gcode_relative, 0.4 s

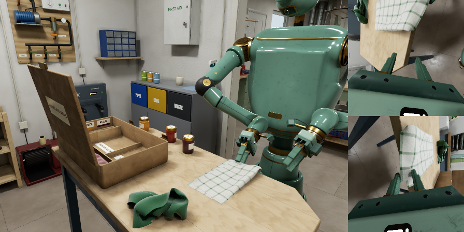R 383 -17 -2, 82 14 -55, 56 0 83, 30. L 363 160 51, 64 -24 -73, -75 0 -66, 50. Base. Camera 1127 390 438, -65 -70 -30, -73 68 1

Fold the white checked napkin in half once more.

T1 G91 G1 X-3.6 Y0.6 Z5.5 A0.0 B-0.1 C-0.2 S10.0
